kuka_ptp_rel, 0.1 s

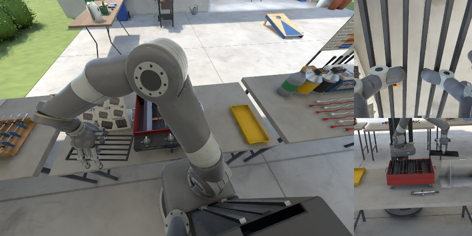R joints -29 26 38 101 -38 70 -109, 333 456 191, 0 0 -100, -96 28 0, 24, tips 0 -24 160, 30 95 176, 0 23 162, -30 96 176. Torso joints 655. Base. Head -15 55. Camera 10 139 774, 55 -15 -82, -26 -97 0

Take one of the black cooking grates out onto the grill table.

PTP_REL {A1 -1.18, A2 1.61, A3 0.17, A4 -1.71, A5 -1.36, A6 0.88, A7 -1.88}
GRIP(8.8)
